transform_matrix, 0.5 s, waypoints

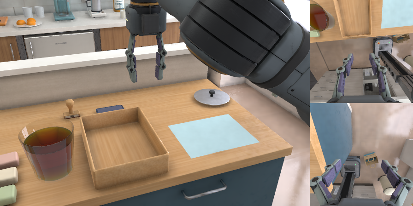R 641 -216 955, 0 0 -100, 0 -100 0, 106. L 399 465 1244, 0 1 -100, -7 -100 -1, 47. Camera -190 655 1503, 83 -30 -48, -34 -94 0
right matrix: 1.000 0.000 -0.002 0.641 0.000 -1.000 -0.002 -0.216 -0.002 0.002 -1.000 0.955; gripper: 0.106
left matrix: 0.997 -0.073 -0.001 0.399 -0.073 -0.997 0.006 0.465 -0.001 -0.006 -1.000 1.244; gripper: 0.047

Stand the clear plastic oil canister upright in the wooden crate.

right matrix: 1.000 0.000 -0.001 0.641 0.000 -1.000 -0.001 -0.216 -0.001 0.001 -1.000 0.955
left matrix: 0.804 -0.592 0.060 0.456 -0.595 -0.801 0.068 0.606 0.007 -0.090 -0.996 1.176; gripper: 0.030
